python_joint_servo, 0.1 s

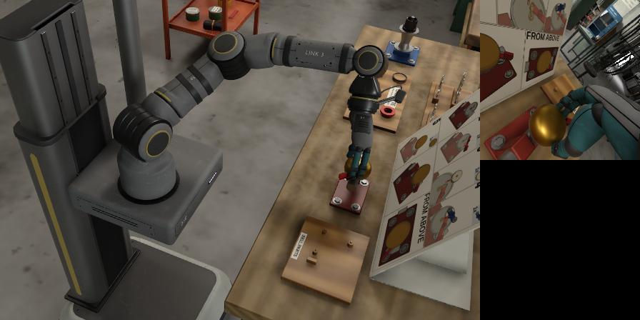R joints -69 65 -91 70 30 89 73, 514 124 98, 0 -1 -100, 21 -98 1, 42, tips -4 15 102, 18 70 105, 3 68 104. Torso joints 428. Base. Camera 561 -701 855, -26 67 -70, 92 40 4
arm.servo_j([-1.208, 1.128, -1.580, 1.215, 0.526, 1.545, 1.273])
arm.gripper.move(0.042)
arm.move_thumb(-0.004, 0.015, 0.102)
arm.move_index(0.018, 0.070, 0.105)
arm.move_middle(0.003, 0.068, 0.104)
torso.move(0.428)
base.move(0.000, 0.000, 0.000)

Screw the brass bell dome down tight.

arm.servo_j([-1.255, 1.067, -1.595, 1.259, 0.508, 1.463, 1.141])
arm.gripper.move(0.043)
arm.move_thumb(-0.003, 0.013, 0.102)
arm.move_index(0.018, 0.071, 0.105)
arm.move_middle(0.003, 0.069, 0.104)
